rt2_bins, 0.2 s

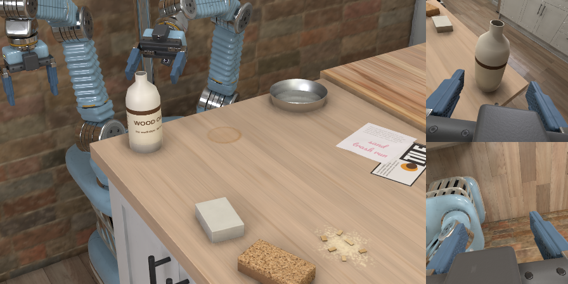R 247 -421 958, 0 0 -100, 0 -100 0, 94. L 471 -207 1042, 66 -65 -37, -71 -71 0, 94. Camera 1683 -749 1613, -76 43 -49, 51 86 -2

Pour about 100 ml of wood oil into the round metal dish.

0 128 128 128 128 128 128 0 140 122 122 128 128 128 0
